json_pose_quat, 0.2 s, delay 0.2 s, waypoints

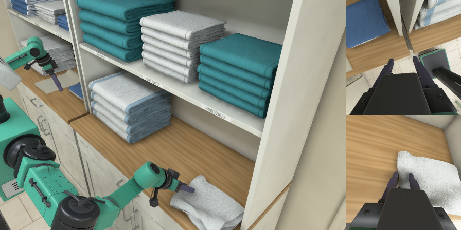R 490 -401 23, 70 -13 -71, 0 -98 18, 31. L 397 413 184, 24 -7 -97, -26 -97 1, 55. Camera -37 -865 810, 58 60 -55, 72 -69 0
{"right": {"position": [0.490, -0.401, 0.023], "rotation": [0.082, 0.923, 0.034, 0.375], "gripper": 0.031}, "left": {"position": [0.397, 0.413, 0.184], "rotation": [0.020, 0.983, -0.131, 0.127], "gripper": 0.055}}

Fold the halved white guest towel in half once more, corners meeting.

{"right": {"position": [0.489, -0.408, 0.021], "rotation": [0.107, 0.922, 0.042, 0.370], "gripper": 0.016}, "left": {"position": [0.397, 0.412, 0.183], "rotation": [0.020, 0.984, -0.124, 0.124]}}
